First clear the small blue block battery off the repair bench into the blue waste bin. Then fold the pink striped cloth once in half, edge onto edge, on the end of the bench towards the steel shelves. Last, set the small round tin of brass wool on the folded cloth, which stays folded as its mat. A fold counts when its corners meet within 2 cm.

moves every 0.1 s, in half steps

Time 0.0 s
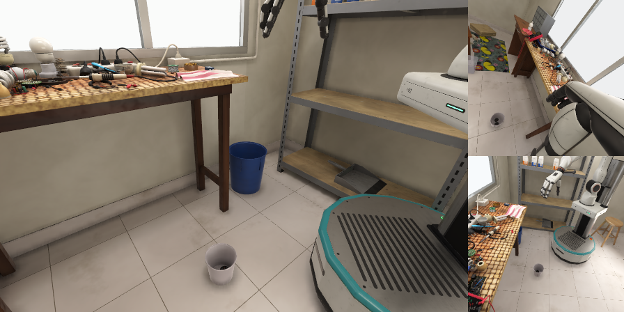C528 R544498438501600500401501510136t521485675i530648677m506649678r482650673l460647646e649387382

hold
Ri499500500m500497500
Ri497500500m500473498r500485502l500497502
Ri494500500m501438479r501441491l502469509
Ri493500499m502425446r502417458l509424494
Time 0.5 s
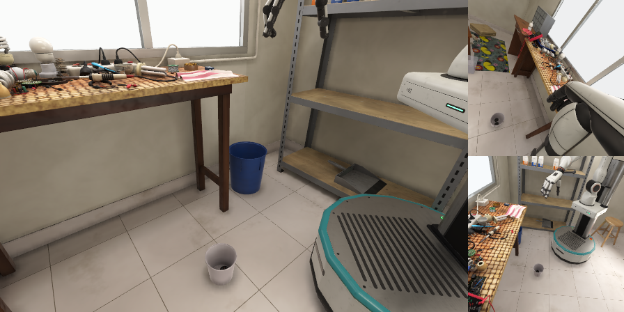C528 R544498438501600500401501510125t521485675i526649677m506613672r482622674l461636651e649387382

Rm503449441r503434425l510416453
Rm502480460r502472437l506450436
R500500500m501496486r501496470l501489454
Rm500499491l500502481
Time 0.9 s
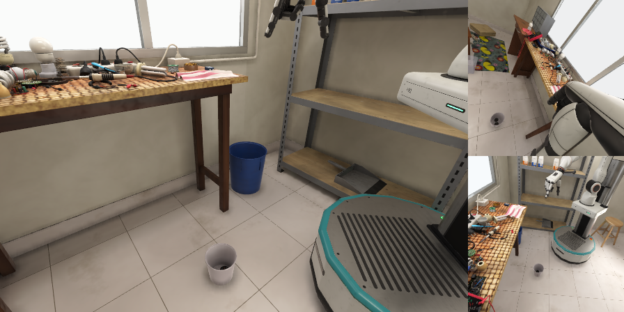C528 R544498438501600500401501510097t521484675i522643678m509562612r485557597l469554592e649387382

Ri500501500r500500497l501501494
R492500510500498500500t500506501i500496500l501501496
R480502526503494500500t500511501i500490500
R462506545506490500500t500514501i500488500
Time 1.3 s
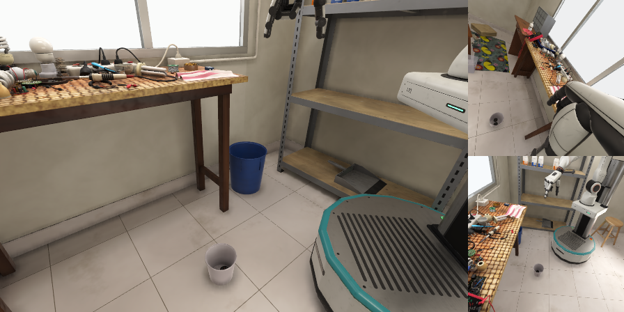C528 R542499440501600501400501508087t522491676i522637678m509562606r485557594l470556585e646387384

R448510562507486502500t500513500i500489500
R438512575508484503500t500513500i500488500
R433512581510482505500t500512500i500489500
R432510583510482505500t500512500i500489500
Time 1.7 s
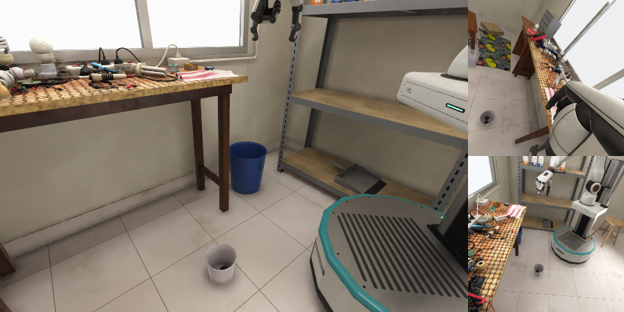C528 R531501453500600506400500498065t522506677i522623678m509562606r485557594l470556585e631389398

R432510583511482503500t500511500i500489500
R432512583511482503500t500510500i500488500
R432512583511482506500t500510500i500488500
R432510583511482506500t500510500i500495500
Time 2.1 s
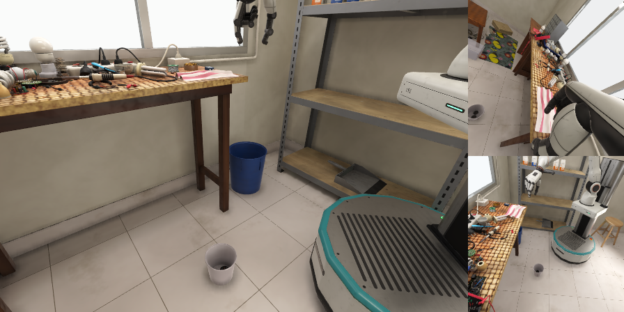C528 R514504475497599513402500482041t522522677i522606678m509562606r485557594l470556585e615396413

R433508581511484506500t500510500i500495500
R432510583511482506500t500502500i500494499m500500499
R433512581510482505500t501513497i502480496m500500496r500501497l500500497
R433518581510486505500t500501500i500499500m500501500r500501500l501500500
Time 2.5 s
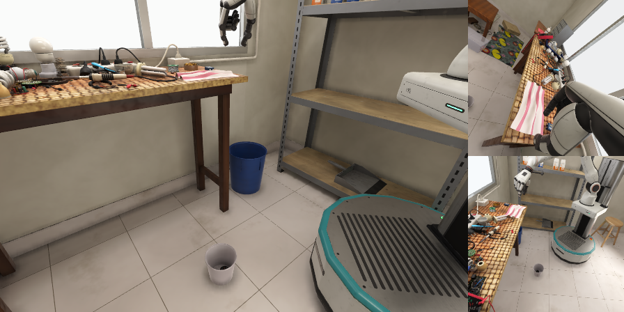C528 R501507491494598518405500470030t522530677i522599678m509561605r485557593l470556585e602409427

R433524581510490505500t500512498i500492498m500500499r500500499l501500499
R438532575505494503500t499496502i498509502m500500502r500500502l500500501
R444536566
R458536552t500494501
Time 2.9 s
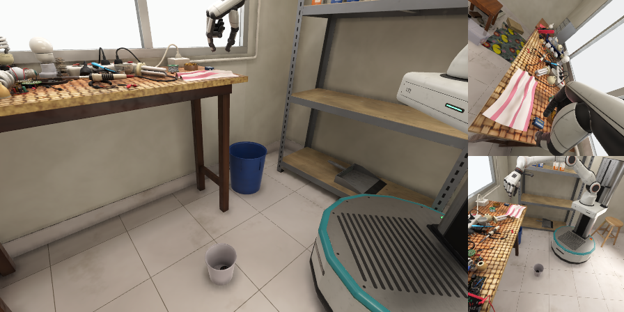C528 R485514510492598521407500463025t521534677i522599678m509562605r486557593l469556584e590431441

R471530534t500498500
R485516519
R495506507503500503500
hold
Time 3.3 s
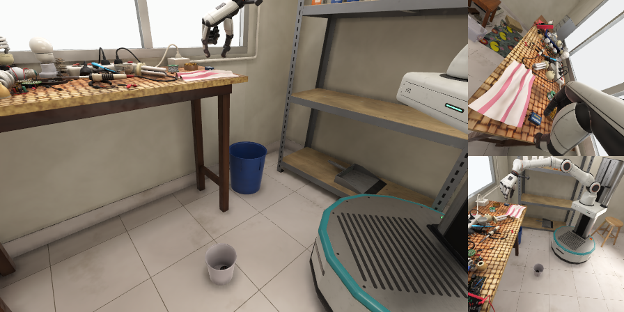C528 R481520515491597521407500463028t521532677i522600678m509562605r486557594l469556584e587441445

R500496497
hold
hold
hold
R502494496
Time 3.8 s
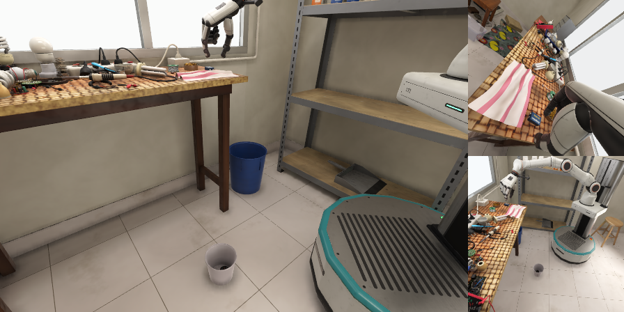C528 R481519515491597522407500463028t521532677i522600678m509562605r486557594l469556584e587440444

hold
hold
hold
R493504495505492503500
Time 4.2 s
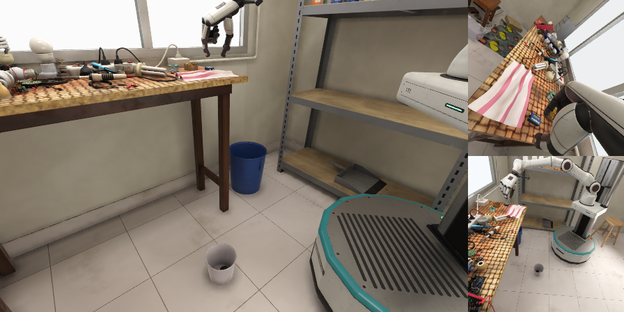C528 R481519515491597522407500463028t521532677i522600678m509562605r486557594l469556584e587440444

R485510492510482505500
R481518490511478506500
R481522490511478506500
R485528492508486506500
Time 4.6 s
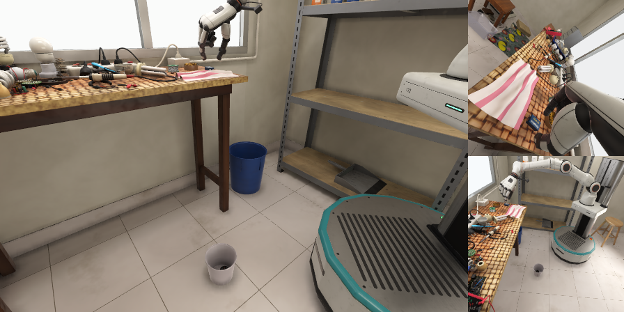C528 R476523513483595527414499450028t521532677i522600678m509562605r486557594l469556584e586444445

R490536495504494502500
R496532498
R500522497
R501508499
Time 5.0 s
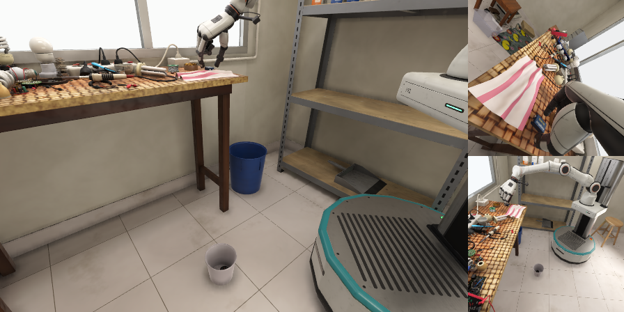C528 R475530513482594529415500447028t521532677i522600678m509562605r486557594l469556584e584447445

R501500499
hold
hold
R501500499
R501504499
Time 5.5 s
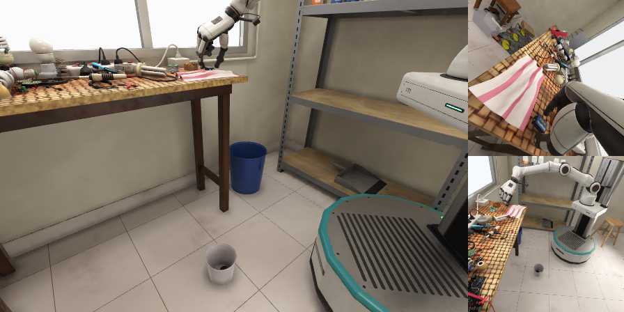C528 R475531513482594529415500447028t521532677i522600678m509562605r486557594l469556584e584448445

R501508499
R501508499
R501508499
R503508497
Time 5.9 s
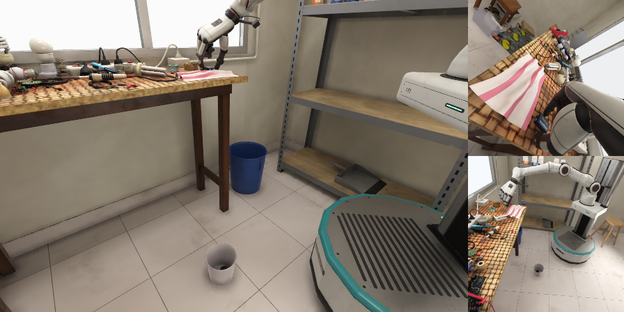C528 R475533513482594529415500447028t521532677i522600678m509562605r486557594l469556584e584449445

R501498499
hold
hold
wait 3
Rt501504500i500496500
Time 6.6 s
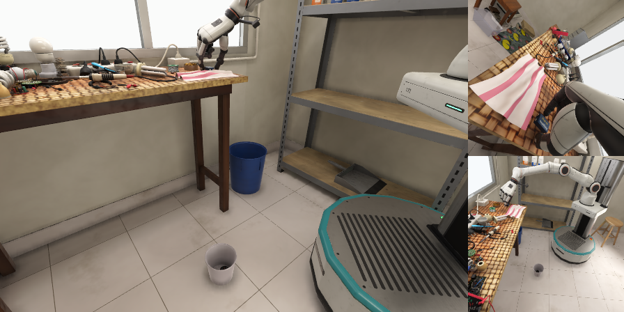C528 R475533513482594529415500447028t521532677i522600678m509562605r486557594l469556584e584449445

Rt501510500i500490500
R502498496t500513500i500487500
R502498496t500512500i501486500
Rt501511500
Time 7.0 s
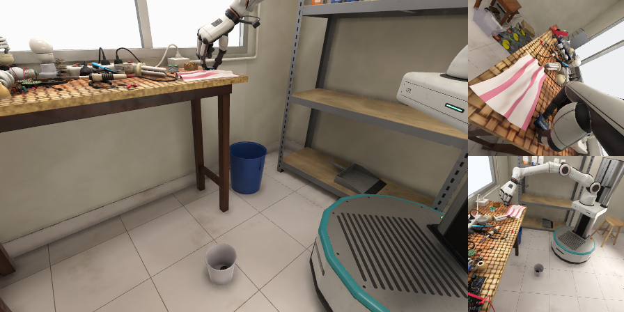C528 R475532513482594529415500447010t521543677i522588679m509562605r486557594l469556584e584448445

R501498499t500501499i500497499
Rt502515495i503484494m500500498r500500498l501500498
Rt503528489i505471488m500499495r500500496l501501496
Rt504537485i506464484m500500495r500500496
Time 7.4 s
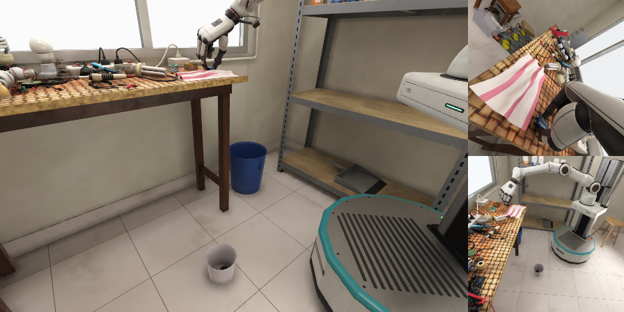C528 R475532513482594529415500447008t521544677i523586678m509562603r486557591l470556582e584448445

Rm500500495r500500496l501501496
Rt505536486i505464484m500500496r500500496l501501497
Rm500500496r500501496l501501497
Rm500500496r500501496l500501497
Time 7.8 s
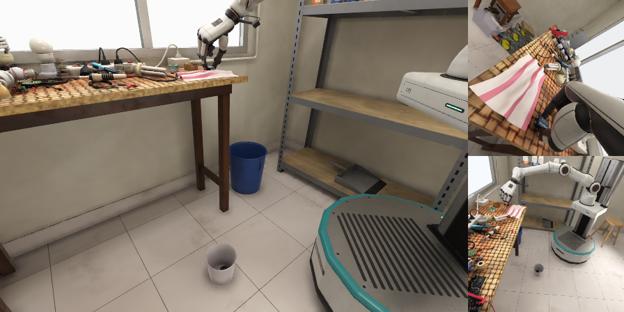C528 R475532513482594528415499447007t519546676i524586678m509562597r486557586l470558578e584448445

R501494499t508536486m500500496r500501496l500501497
R503476500499504501500m500500496r500501496l500501497
R505456503499508501500m500501496r500501497l500501497
R518436517499512501500
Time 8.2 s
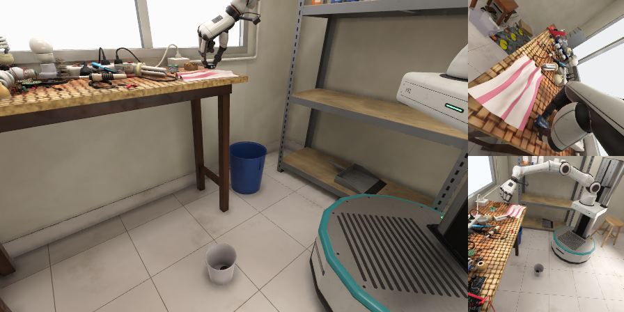C528 R475530513482594528414499449007t520546676i524586678m509562592r486558582l469559574e585445445

R535434533499516501500m500502498r499502498
R554452554497520500500
R567476566497520500500
R573492572497520500500
